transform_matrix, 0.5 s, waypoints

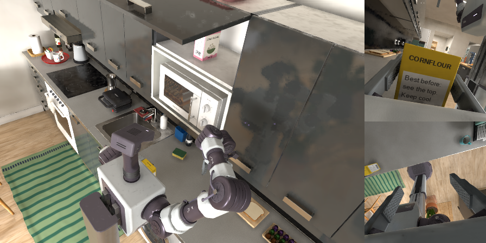R 327 -210 579, 0 0 -100, 0 -100 0, 104. L 359 331 126, 4 -96 27, -100 -4 0, 86. Camera -297 -600 1459, 55 55 -63, 75 -66 9
right matrix: 1.000 -0.001 -0.001 0.327 -0.001 -1.000 0.002 -0.210 -0.001 -0.002 -1.000 0.579; gripper: 0.104
left matrix: -0.007 -0.999 0.035 0.359 0.269 -0.036 -0.962 0.331 0.963 0.002 0.270 0.126; gripper: 0.086

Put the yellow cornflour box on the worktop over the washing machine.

right matrix: 1.000 -0.001 0.000 0.328 -0.001 -1.000 0.002 -0.208 0.000 -0.002 -1.000 0.579
left matrix: -0.005 -1.000 0.027 0.360 0.276 -0.028 -0.961 0.340 0.961 0.003 0.276 0.168
